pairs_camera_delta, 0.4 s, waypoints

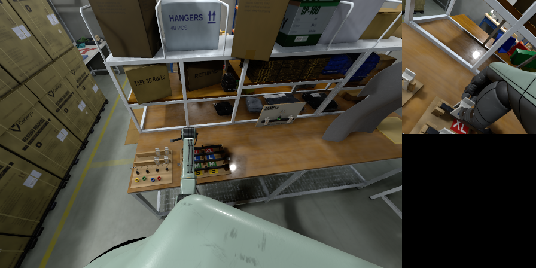R -99 61 981, 0 66 75, -12 -75 65, 17, tips 19 35 148, 30 71 150, 8 71 150, -13 51 67. Base. Head -69 49. Camera 911, 0 -66 -75

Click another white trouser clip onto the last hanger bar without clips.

position x=-3 y=+7 z=+5 rotation rx=+1.0 ry=-1.0 rz=-0.4 grip=-15 thumb thumb_x=+3 thumb_y=+28 thumb_z=-9 index index_x=-2 index_y=-14 index_z=-5 middle middle_x=-1 middle_y=-14 middle_z=-6 ring ring_x=+0 ring_y=-1 ring_z=+1 | base forward=+0 left=+0 turn_left=+0.0
